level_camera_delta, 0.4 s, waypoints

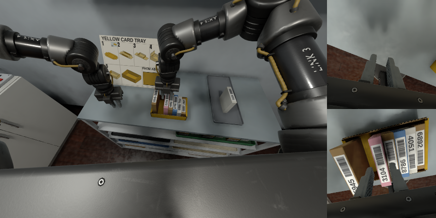R 19 463 365, 0 100 0, 99 0 -12, 32. L -252 492 330, 0 100 0, 100 0 8, 22. Base. Head -3 58. Camera 589, 0 85 53, 100 0 0

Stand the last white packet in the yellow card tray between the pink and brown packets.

R500493500500500500500 B500500500
